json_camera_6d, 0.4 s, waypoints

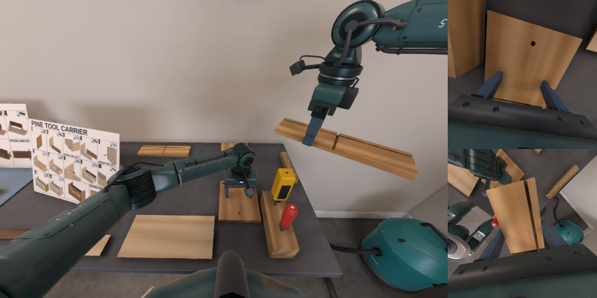R 221 -41 392, 0 78 63, 60 -50 63, 75. L 58 179 622, 0 77 64, -100 0 0, 80. Base. Head 2 39. Camera 556, 0 -78 -63
{"right": {"position": [0.221, -0.041, 0.392], "rotation": [-0.803, -0.374, 0.464, 0.596, -0.501, 0.628], "gripper": 0.075}, "left": {"position": [0.058, 0.179, 0.622], "rotation": [-0.004, 0.637, -0.771, -1.000, -0.002, 0.003], "gripper": 0.080}, "base": [0.000, 0.000, 0.000], "head": [0.036, 0.677]}

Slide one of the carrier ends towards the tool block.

{"right": {"position": [0.221, -0.042, 0.393], "rotation": [-0.803, -0.372, 0.465, 0.596, -0.501, 0.628], "gripper": 0.065}, "left": {"position": [0.055, 0.211, 0.592], "rotation": [0.010, 0.629, -0.777, -1.000, 0.006, -0.008], "gripper": 0.080}, "base": [0.000, 0.000, 0.000], "head": [0.036, 0.677]}
